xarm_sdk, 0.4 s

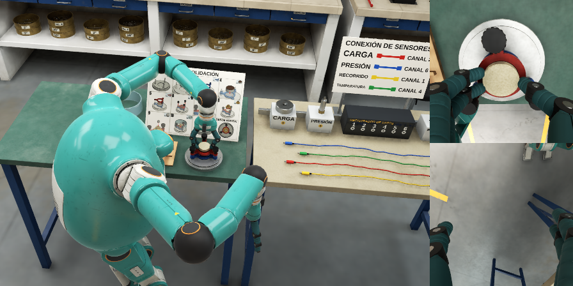R 297 -383 162, 0 0 -100, 0 100 0, 126, tips 0 -75 146, 12 74 147, -12 74 147. L 375 118 78, -2 0 -100, 83 -55 -2, 42, tips 0 30 146, 12 -29 147, -12 -28 147. Base. Camera -185 -1083 1260, 34 67 -66, 91 -42 4
right.set_servo_cartesian([296.8, -382.8, 161.7, 179.9, -0.2, -179.9])
right.set_gripper_position(850)
right.move_thumb(0.0, -74.9, 145.6)
right.move_index(11.5, 73.7, 146.7)
right.move_middle(-11.5, 73.7, 146.7)
left.set_servo_cartesian([375.5, 117.7, 77.9, -178.9, 0.6, 56.3])
left.set_gripper_position(283)
left.move_thumb(0.0, 30.1, 145.6)
left.move_index(11.5, -29.3, 146.8)
left.move_middle(-11.5, -28.5, 146.5)
base.move(0.0, 0.0, 0.0)

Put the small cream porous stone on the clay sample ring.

right.move_index(11.5, 73.6, 146.8)
right.move_middle(-11.5, 73.6, 146.8)
left.set_servo_cartesian([375.4, 117.7, 75.0, -178.9, 0.6, 56.3])
left.set_gripper_position(203)
left.move_thumb(0.0, 23.6, 144.4)
left.move_index(11.5, -23.5, 145.7)
left.move_middle(-11.5, -23.7, 145.6)
base.move(-0.1, -0.1, 0.0)
